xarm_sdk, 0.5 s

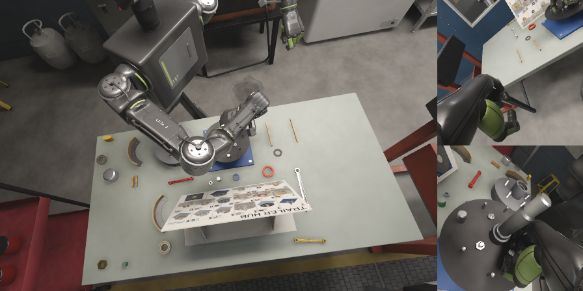R 308 -33 921, 2 0 -100, -87 -50 -2, 7, tips 18 31 106, 18 63 107, 7 43 72, -9 40 64, -21 39 57. L 319 403 1014, 0 1 -100, -76 65 0, 8, tips 18 -30 106, 18 -63 108, 7 -43 74, -10 -40 66, -22 -39 60. Base. Camera 580 -361 1761, -31 27 -91, 83 55 -11
right.set_servo_cartesian([308.1, -33.2, 920.9, -179.1, -0.7, -60.3])
right.set_gripper_position(59)
right.move_thumb(18.0, 31.2, 105.7)
right.move_index(18.3, 62.8, 106.7)
right.move_middle(6.5, 43.0, 72.3)
right.move_ring(-9.4, 40.0, 63.9)
right.move_little(-21.4, 39.0, 57.5)
left.set_servo_cartesian([318.6, 403.4, 1013.8, 180.0, 0.4, -130.4])
left.set_gripper_position(68)
left.move_thumb(17.7, -30.5, 106.4)
left.move_index(17.7, -63.3, 107.9)
left.move_middle(6.6, -43.2, 73.7)
left.move_ring(-9.8, -39.8, 66.4)
left.move_little(-21.6, -38.9, 59.8)
base.move(0.0, 0.0, 0.0)

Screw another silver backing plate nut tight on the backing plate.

right.set_servo_cartesian([307.1, -33.4, 921.8, -179.4, -1.1, -66.1])
right.set_gripper_position(0)
right.move_thumb(18.7, 46.4, 98.8)
right.move_index(20.4, 49.0, 100.3)
right.move_middle(6.6, 43.1, 70.5)
right.move_ring(-10.1, 39.9, 62.2)
right.move_little(-20.6, 40.0, 56.8)
left.set_servo_cartesian([318.3, 403.1, 1014.4, 180.0, 0.5, -130.4])
left.set_gripper_position(66)
left.move_thumb(17.7, -30.6, 106.3)
left.move_index(18.1, -62.5, 107.4)
left.move_middle(6.6, -43.2, 73.8)
left.move_ring(-10.0, -39.9, 66.2)
left.move_little(-21.1, -38.9, 59.1)
